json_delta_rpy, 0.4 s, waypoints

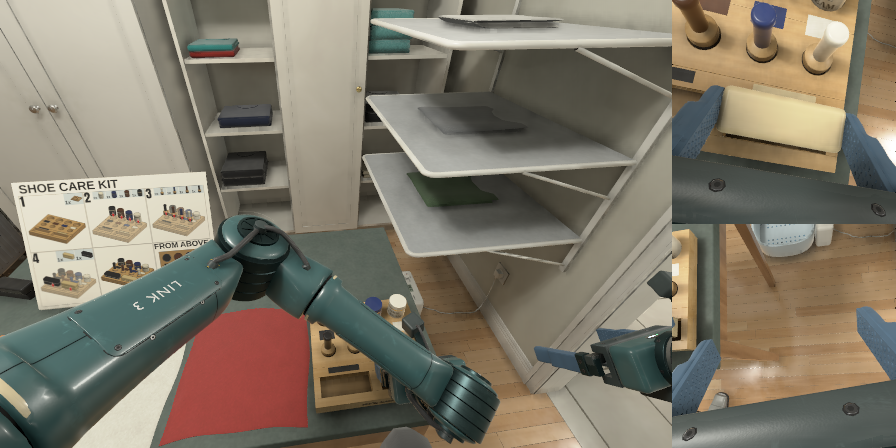R 422 -293 1015, 55 27 -79, 45 -89 0, 110. L 395 -54 905, 57 20 -80, 32 -95 0, 91. Base. Head 12 38. Camera 114 18 1435, 77 16 -62, 21 -98 0

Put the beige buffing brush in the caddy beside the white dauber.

{"right": {"position": {"x": -0.2, "y": -0.1, "z": 0.1}}, "left": {"position": {"x": -1.1, "y": -0.5, "z": -11.8}, "rotation": {"roll": 0.0, "pitch": 0.0, "yaw": 0.5}, "grip": 0.78}, "base": {"forward": 0.0, "left": 0.2, "turn_left": 0.0}}
